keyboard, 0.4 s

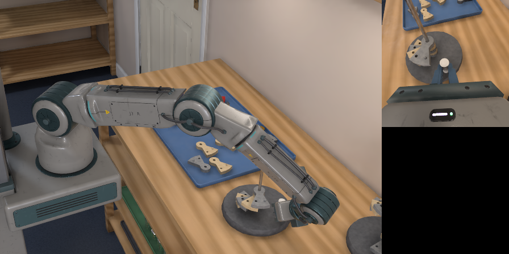R 278 964 1043, -20 71 68, 96 0 28, 12. Base. Camera 1024, 2 56 83, 100 -3 0

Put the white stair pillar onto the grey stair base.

> d1 f4 s1 x6
